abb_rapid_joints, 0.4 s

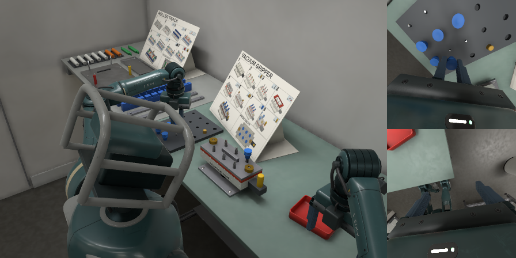R joints 125 59 -88 104 -63 115 -128, 375 -282 200, 0 0 -100, 0 -100 0, 110. L joints 128 66 -121 77 -77 97 -127, 464 486 82, 0 -1 -100, 72 -70 1, 23. Torso joints 255. Base. Camera -160 -534 821, 48 69 -54, 82 -57 -1
T_ROB_R: MoveAbsJ [124.7,58.5,-88.2,104.2,-62.9,115.0,-127.9], vmax, fine, tool0;
T_ROB_R: g_MoveTo 110.0;
T_ROB_L: MoveAbsJ [128.0,66.5,-121.2,77.1,-76.7,97.1,-126.7], vmax, fine, tool0;
T_ROB_L: g_MoveTo 23.2;
Set_torso [255.3];
Set_base [0.0,0.0,0.0];

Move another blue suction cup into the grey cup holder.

T_ROB_L: MoveAbsJ [124.9,68.2,-121.6,78.1,-78.2,93.4,-127.4], vmax, fine, tool0;
T_ROB_L: g_MoveTo 13.6;
Set_base [-0.1,0.1,0.0];
